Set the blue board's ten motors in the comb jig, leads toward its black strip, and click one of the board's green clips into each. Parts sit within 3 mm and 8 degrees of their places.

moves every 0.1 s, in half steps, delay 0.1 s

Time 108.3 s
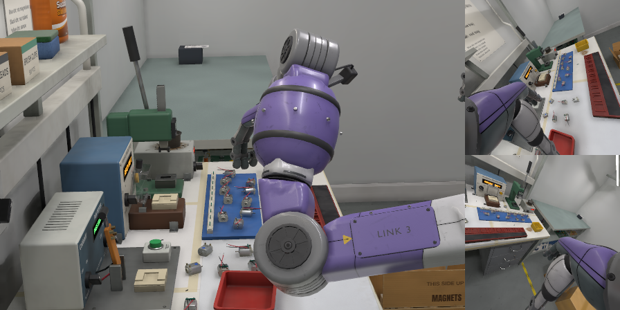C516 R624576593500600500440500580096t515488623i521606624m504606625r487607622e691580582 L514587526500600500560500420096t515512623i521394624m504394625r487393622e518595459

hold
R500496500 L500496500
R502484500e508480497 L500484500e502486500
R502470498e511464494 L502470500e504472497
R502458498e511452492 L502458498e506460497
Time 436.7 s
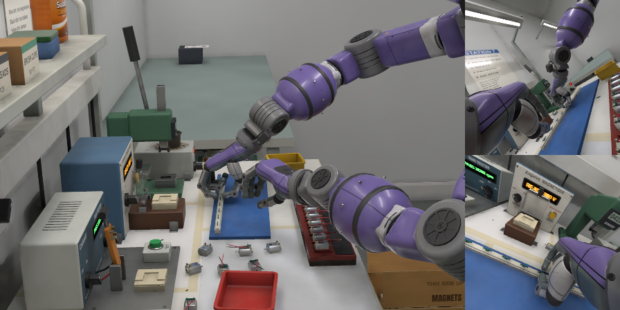C516 R488638629495599488401496513002t518535606i519559608m506544574r490540566e577562663 L510621586454573550544568441010t515466624i521441626m504441625r488440622e577601481

Rt500504500i500495500
hold
Rt500504500i501495500
Ri501495499
Rt500503500
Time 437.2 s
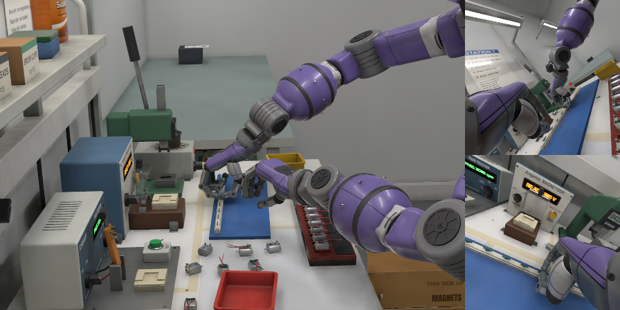C516 R489638629495599488401496513000t518539606i519554608m506544574r490540566e577562663 L510621586454573550544568441010t515466624i521441626m504441625r488440622e577601481

Rt500501500
Rt500501499i500498499
Rt500501498i500498498m500500497r500500497
Rt500503498i500497498
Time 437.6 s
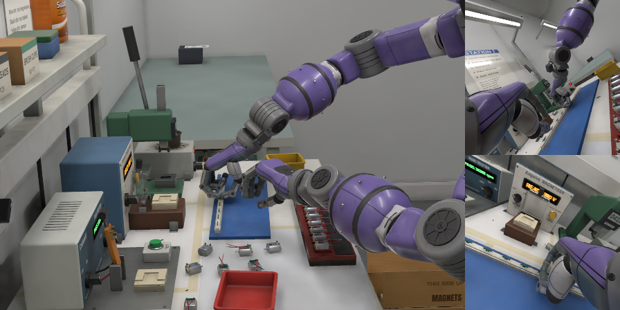C516 R489638629495599488401496513000t518539606i519552608m506544574r490540566e577562663 L510621586454573550544568441010t515466624i521441626m504441625r488440622e577601481

Rm500500497r500500497
Rm500500497r500500497
Rt500502499m500500497r500501498
hold
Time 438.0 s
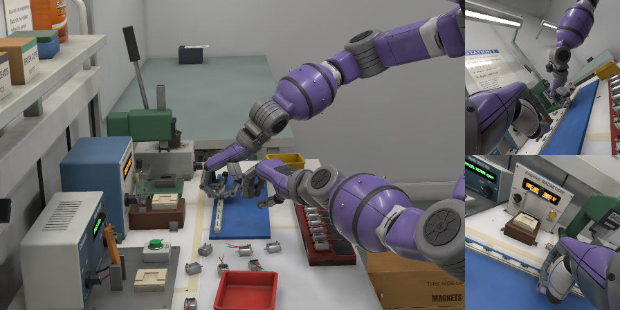C516 R489638629495599488401496513000t517540606i519552608m506544569r490540561e577562663 L510621586454573550544568441010t515466624i521441626m504441625r488440622e577601481

hold
R500496500
R500490500
R498484500
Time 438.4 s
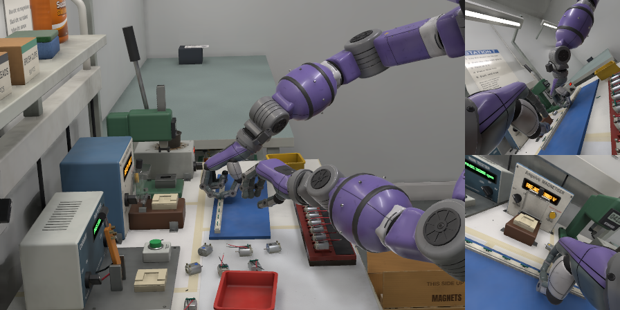C516 R489638629495599488401497513000t517540606i519552608m506544568r490541561e577562664 L510621586454573550544568441010t515466624i521441626m504441625r488440622e577601481

R505472495
R516454487e511474516
R536446473
R559454457
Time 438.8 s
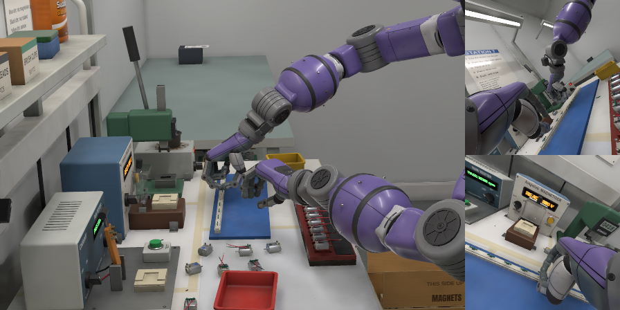C516 R492629626494599488401496513000t517540606i519552608m506544568r490541561e580558667 L510621586454573551544568441010t515466624i521441626m504441625r488440622e577601481

R576474446
R579490443
R579498441
R579502441e516504507
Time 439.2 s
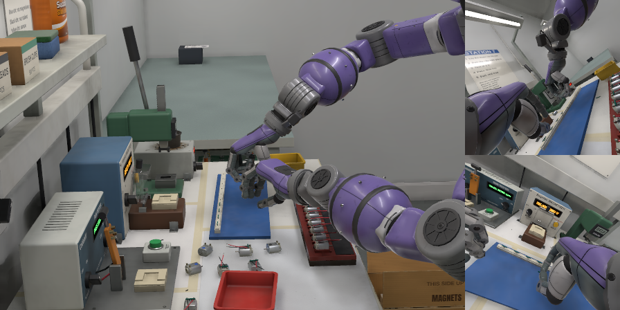C516 R508626615494599488401496513000t517540606i519552608m506544568r490541561e586558670 L510621586454573551544568441010t515466624i521441626m504441625r488440622e577601481

R579502441e509504505
R579502441500498498500r500500499
R581506441
R581510441m500500499
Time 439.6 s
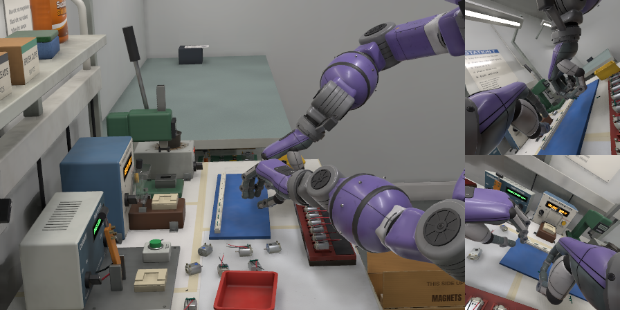C516 R525626603495599488401496512000t517540606i519552608m506544568r490541560e587560671 L510621586454573550544568441010t515466624i521441626m504441625r488440622e577601481

R568518449
R548524463
R527524479
R511522492
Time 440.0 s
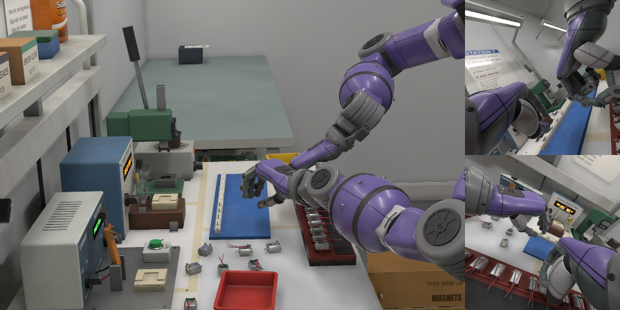C516 R535630595495599488401496512000t517540606i519552608m506544567r490541560e587565669 L510621586454573550544568441010t515466624i521441626m504441625r488440622e577601481

R504518497
R500512500
R500506500
hold
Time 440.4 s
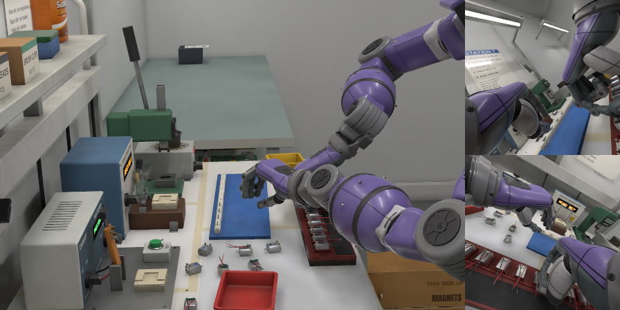C516 R536633595495599488401497512000t517540606i519552608m506544567r490541560e587568668 L510621586454573550544568441010t515466624i521441626m504441625r488440622e577601481

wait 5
R498502498
Re494494499
hold
hold
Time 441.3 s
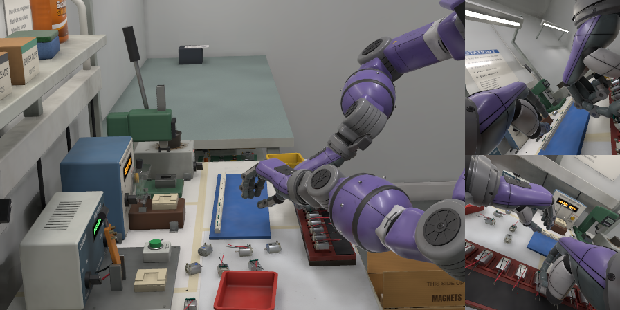C516 R536633594495599488401497512000t517540606i519552608m506544567r490541560e586567667 L510621586454573550544568441010t515466624i521441626m504441625r488440622e577601481

hold
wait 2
R502500500
hold
hold
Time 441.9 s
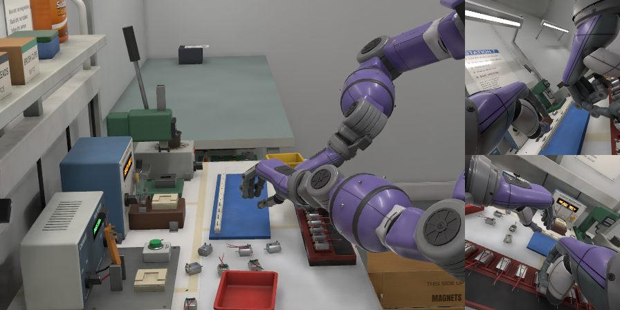C516 R536633594495599488401497512000t517540606i519552608m506544567r490541560e586567667 L510621586454573550544568441010t515466624i521441626m504441625r488440622e577601481

hold
hold
R500502500
hold
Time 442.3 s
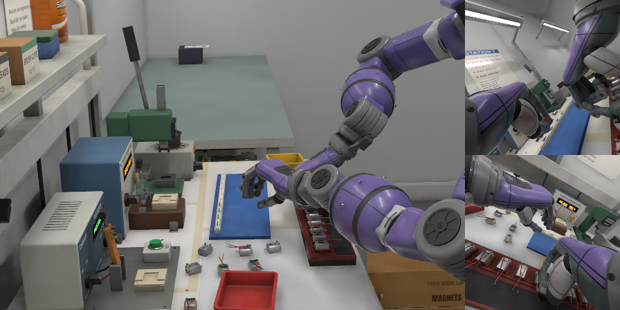C516 R536633594495599488401497512000t517540606i519552608m506544567r490541560e586567667 L510621586454573550544568441010t515466624i521441626m504441625r488440622e577601481

R500502500
hold
hold
R500502500
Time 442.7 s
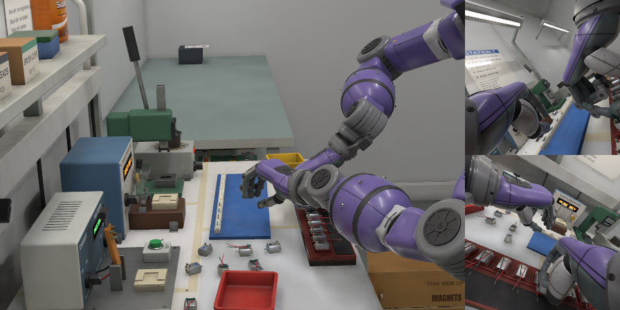C516 R536633594495599488401497512000t517540606i519552608m506544567r490541560e586567667 L510621586454573550544568441010t515466624i521441626m504441625r488440622e577601481

hold
hold
hold
R500502502
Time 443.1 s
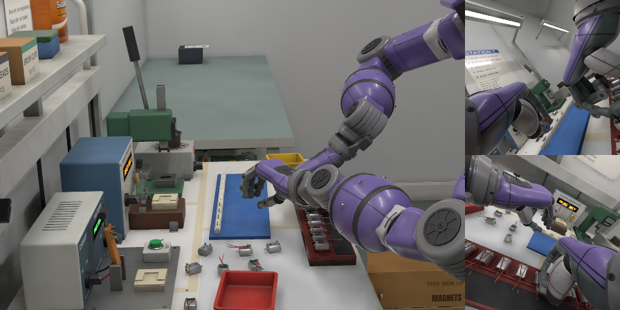C516 R536633594495599488401497512000t517539606i519552608m506544567r490541560e586567667 L510621586454573550544568441010t515466624i521441626m504441625r488440622e577601481

hold
hold
hold
hold
hold
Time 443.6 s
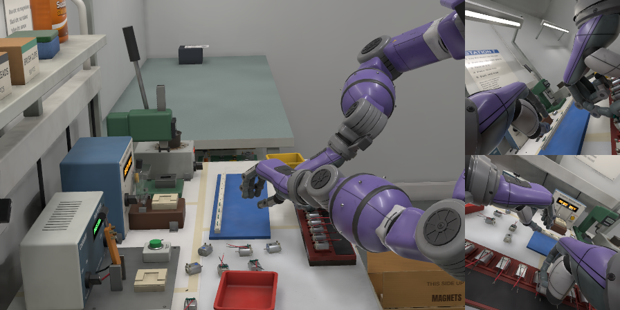C516 R536633595495599488401497512000t517540606i519552608m506544567r490541560e586567668 L510621586454573550544568441010t515466624i521441626m504441625r488440622e577601481

hold
hold
R498502502
hold
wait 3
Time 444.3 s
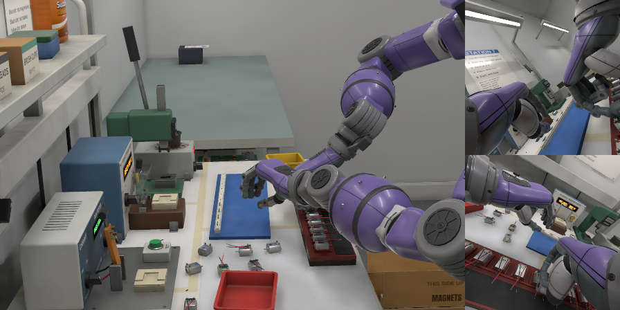C516 R536634595495599488401497512000t517539606i519552608m506544567r490541560e586567668 L510621586454573550544568441010t515466624i521441626m504441625r488440622e577601481

hold
hold
R500502500
R500504500
hold
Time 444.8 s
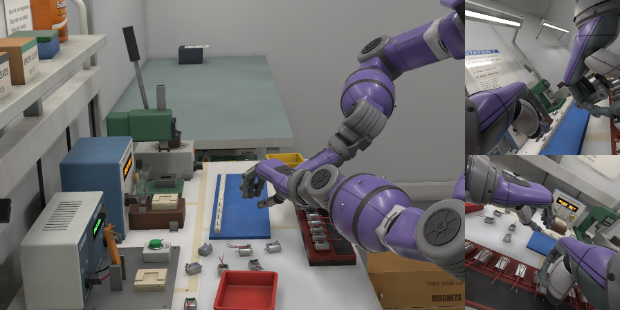C516 R536634595495599488401497512000t517539606i519552608m506544567r490541560e586567668 L510621586454573550544568441010t515466624i521441626m504441625r488440622e577601481

hold
hold
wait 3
R500502500
hold
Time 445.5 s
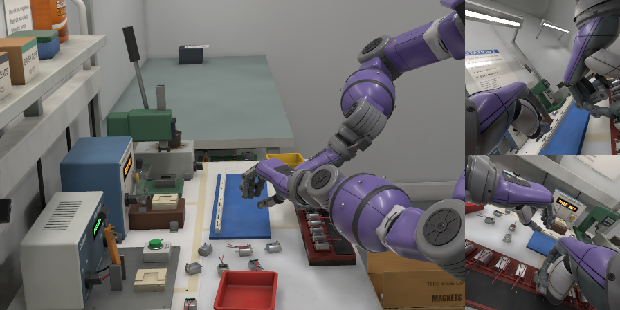C516 R536634595495599488401497512000t517539606i519552607m506544567r490541560e586567668 L510621586454573550544568441010t515466624i521441626m504441625r488440622e577601481

hold
hold
R500502498
hold
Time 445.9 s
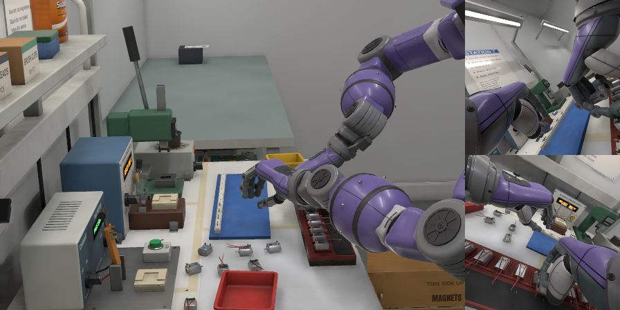C516 R536634595495599488401497512000t517539606i519552607m506544567r490541560e586567668 L510621586454573550544568441010t515466624i521441626m504441625r488440622e577601481

hold
hold
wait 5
R500502500
hold
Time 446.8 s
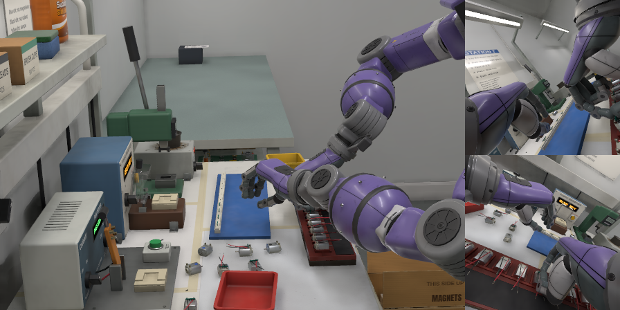C516 R536634595495599488401497512000t517539606i519552608m506544567r490541560e586567667 L510621586454573550544568441010t515466624i521441626m504441625r488440622e577601481

hold
hold
Rt500501500i500499500
Rt500499500i500499500
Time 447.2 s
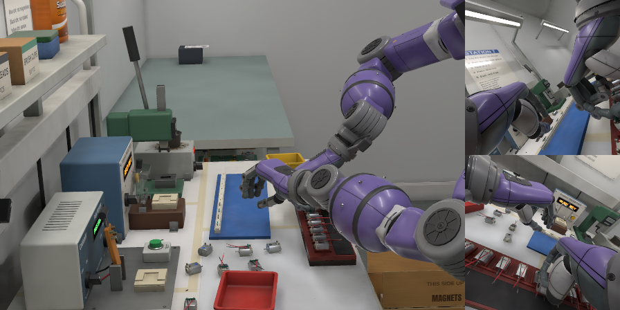C516 R536634595495599488401497512000t517539606i519552608m506544567r490541560e586567667 L510621586454573550544568441010t515466624i521441626m504441625r488440622e577601481

Ri500501500
Rt500498500i500502500
Rt500497500i500503500
Rt500496500i499504500
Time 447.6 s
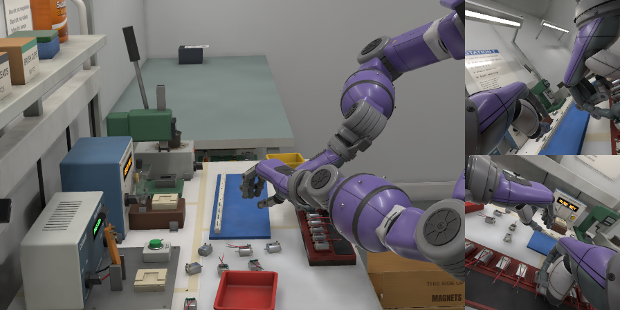C516 R536634595495599488401497512000t517539606i519552608m506544567r490541560e586567667 L510621586454573550544568441010t515466624i521441626m504441625r488440622e577601481

Rt500495501i499504500
Rt500496501
Rt500497501i500501500
hold
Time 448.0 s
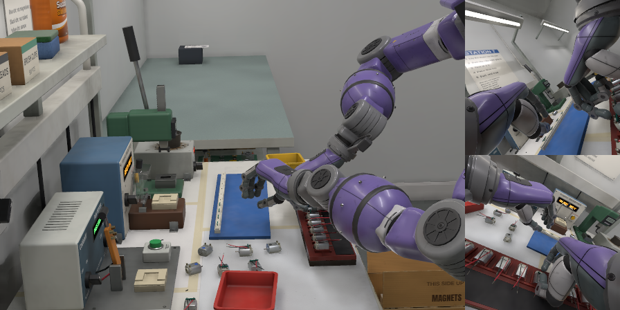C516 R536634595495599488401497512001t517534605i519557608m506544567r490541560e586567667 L510621586454573550544568441010t515466624i521441626m504441625r488440622e577601481

R500498500t500498501
R500494500
R498492500
R496492499t500502500i500502500m500500502r500499502
